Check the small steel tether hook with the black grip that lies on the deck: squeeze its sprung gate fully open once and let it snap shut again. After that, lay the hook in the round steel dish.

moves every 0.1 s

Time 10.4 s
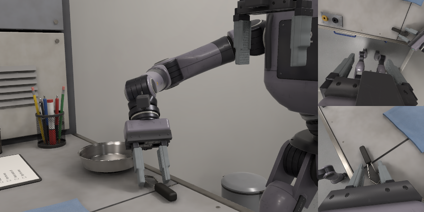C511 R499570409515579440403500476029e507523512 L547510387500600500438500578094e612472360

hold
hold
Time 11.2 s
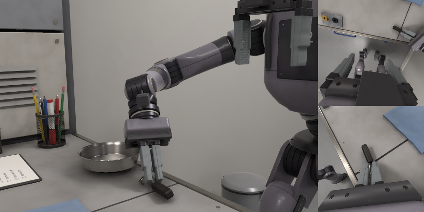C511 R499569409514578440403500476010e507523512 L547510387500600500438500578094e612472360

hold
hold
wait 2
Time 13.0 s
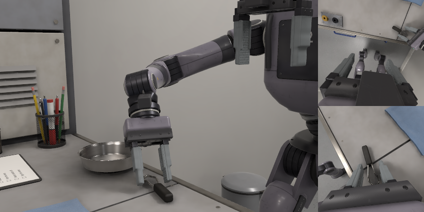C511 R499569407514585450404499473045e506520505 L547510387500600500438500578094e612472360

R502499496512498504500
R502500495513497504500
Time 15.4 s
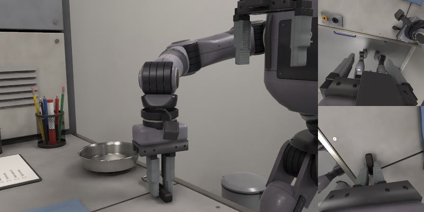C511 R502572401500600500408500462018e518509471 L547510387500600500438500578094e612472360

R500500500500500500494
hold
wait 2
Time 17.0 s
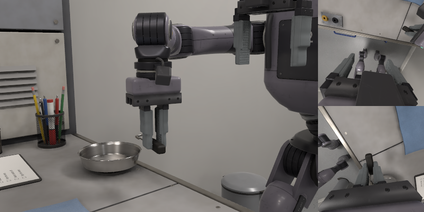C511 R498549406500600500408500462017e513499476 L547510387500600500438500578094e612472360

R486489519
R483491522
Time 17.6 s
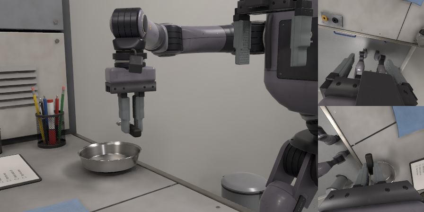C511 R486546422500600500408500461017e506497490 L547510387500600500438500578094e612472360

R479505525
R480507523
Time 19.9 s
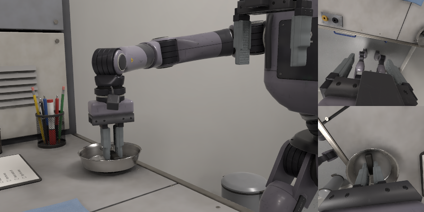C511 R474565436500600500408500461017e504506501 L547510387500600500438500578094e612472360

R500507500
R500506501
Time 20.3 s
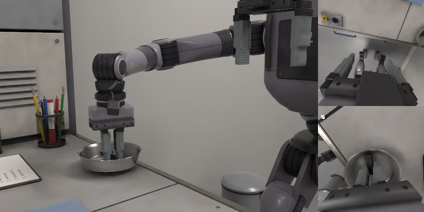C511 R474568436500600500408500461017e504507501 L547510387500600500438500578094e612472360

R499501500
hold
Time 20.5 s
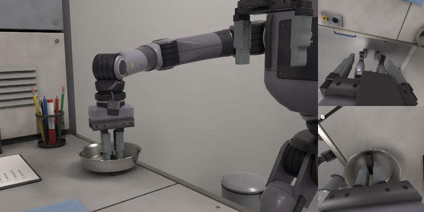C511 R474568436500600500408500462017e504507501 L547510387500600500438500578094e612472360

hold
hold
R500502500
R501502500500500500522
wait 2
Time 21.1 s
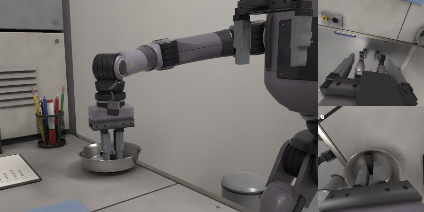C511 R474568436500600500408500462017e504507501 L547510387500600500438500578094e612472360

hold
hold
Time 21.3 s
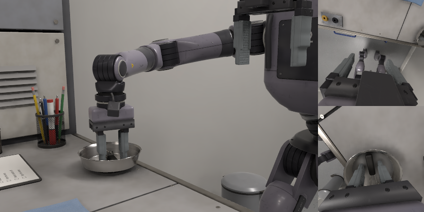C511 R474569436500600500408500462039e504508501 L547510387500600500438500578094e612473360

hold
hold
R500496500
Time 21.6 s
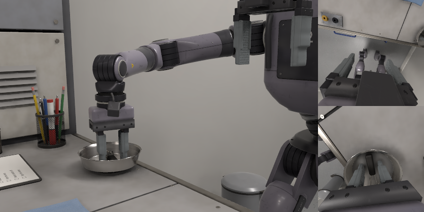C511 R474568436500600500408500462039e504508501 L547510387500600500438500578094e612472360

R500491500
R500484501
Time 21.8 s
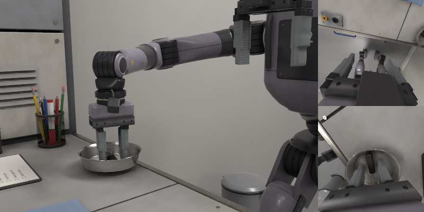C511 R474566436500600500408500462039e504507501 L547510387500600500438500578094e612472360

R500478501
R500473501
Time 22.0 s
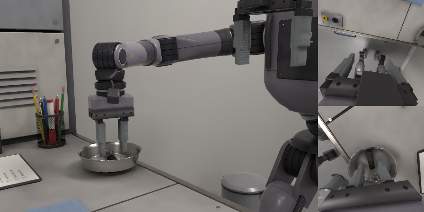C511 R474560436500600500408500462039e503505502 L547510387500600500438500578094e612472360

R502471501500500500540
R502471502500500500540
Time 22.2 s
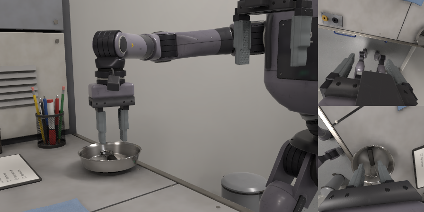C511 R475554437500600500408500462039e503502503 L547510387500600500438500578094e612472360

R501472503500500500540
R502473505500500500540
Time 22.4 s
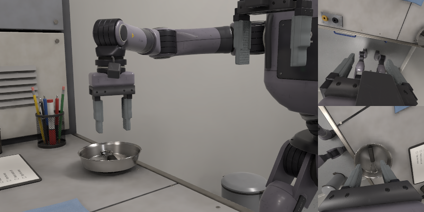C511 R475548437500600500408500462069e503499503 L547510387500600500438500578094e612472360

R505474507500500500540
R507477510
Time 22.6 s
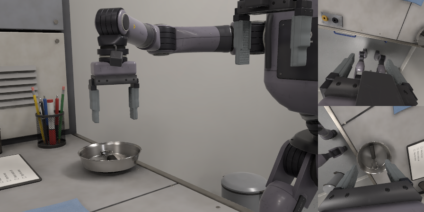C511 R476542439500600500408499461079e502497505 L547510387500600500438500578094e612472360

R508479512
R510483515
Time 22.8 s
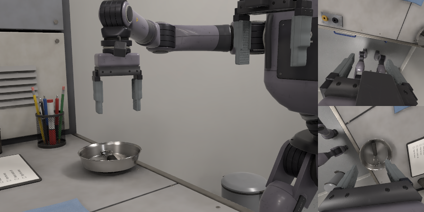C511 R478538442500600500408499462082e502495508 L547510387500600500438500578094e612472360

R511486518
R511490518
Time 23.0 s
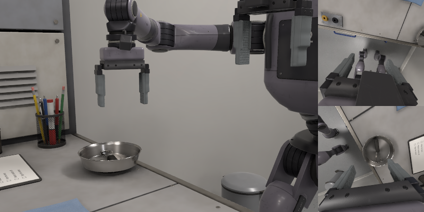C511 R480535446499600500408499462094e502494513 L547510387500600500438500578094e612472360

R510491515
R508494511
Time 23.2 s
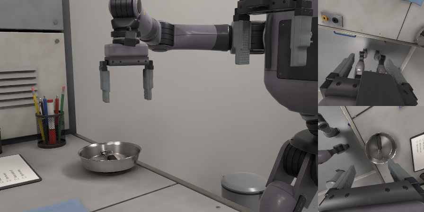C511 R483533449500600500408499462094e502494517 L547510387500600500438500578094e612472360

R506497507
R503499504
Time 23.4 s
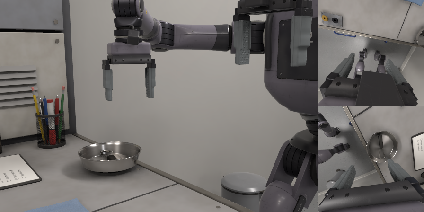C511 R484533451500600500408499462094e502494518 L547510387500600500438500578094e612472360

hold
hold
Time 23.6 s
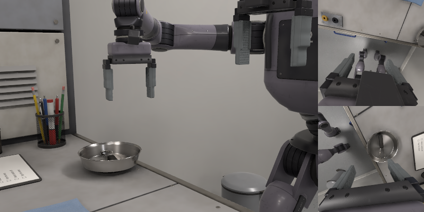C511 R484533451500600500408500462094e502494519 L547510387500600500438500578094e612472360

hold
hold
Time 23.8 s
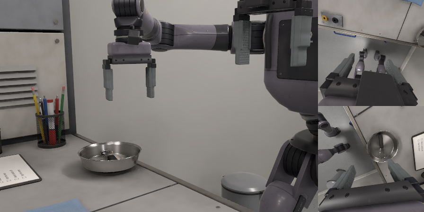C511 R484533451500600500408500462094e502494519 L547510387500600500438500578094e612472360

hold
hold
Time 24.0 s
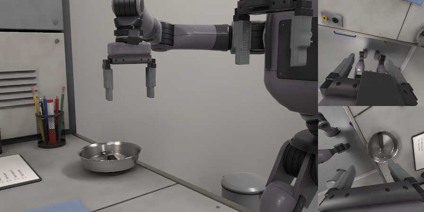C511 R484533451500600500408500462094e502494519 L547510387500600500438500578094e612472360

hold
hold
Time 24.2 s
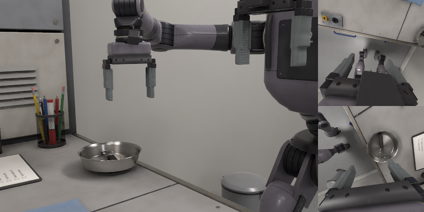C511 R484533451500600500408500462094e502494519 L547510387500600500438500578094e612472360

done
